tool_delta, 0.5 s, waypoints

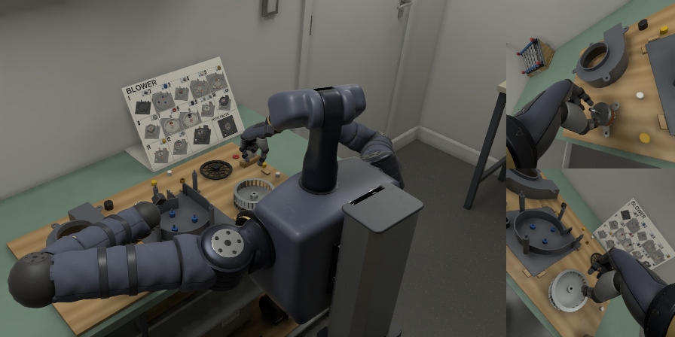R 20 866 1298, 0 100 0, -89 0 46, 14, tips 15 27 124, 16 67 126, 6 44 74, -10 41 66, -21 39 60. L -320 965 964, 0 100 0, 94 0 -34, 14, tips 15 -26 124, 15 -68 125, 6 -43 74, -10 -40 66, -21 -39 60. Base. Camera 1050, 1 57 82, 100 -2 0

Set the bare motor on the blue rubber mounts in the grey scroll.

R500500500500500500499t500500500i500500500m500500500r500500500l500500500 L500500500500500500530t500523502i501477502m499483534r500500500l499500499
